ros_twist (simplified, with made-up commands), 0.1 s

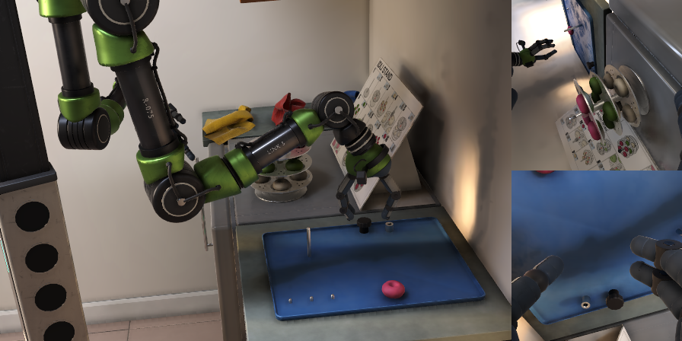R 515 -313 992, 0 0 -100, -77 63 0, 54, tips 0 -36 145, 12 35 147, -12 35 147. L 345 298 986, 18 -92 -35, 30 39 -87, 126, tips 0 75 145, 12 -74 147, -12 -74 147. Base. Camera -230 -1378 1704, 38 82 -42, 89 -45 -7

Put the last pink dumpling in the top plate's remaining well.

right_twist: {linear: {x: -0.017, y: -0.195, z: -0.051}, angular: {x: -0.01, y: -0.01, z: -0.06}}
right_gripper: {position: 0.055}
right_thumb: {thumb_x: 0.000, thumb_y: 0.000, thumb_z: 0.000}
right_index: {index_x: 0.000, index_y: 0.000, index_z: 0.000}
right_middle: {middle_x: 0.000, middle_y: 0.000, middle_z: 0.000}
left_twist: {linear: {x: 0.000, y: 0.000, z: 0.000}, angular: {x: 0.00, y: 0.00, z: 0.00}}
left_gripper: {position: 0.126}
left_thumb: {thumb_x: 0.000, thumb_y: 0.000, thumb_z: 0.000}
left_index: {index_x: 0.000, index_y: 0.000, index_z: 0.000}
left_middle: {middle_x: 0.000, middle_y: 0.000, middle_z: 0.000}
cmd_vel: {linear: {x: 0.000, y: 0.000}, angular: {z: 0.00}}
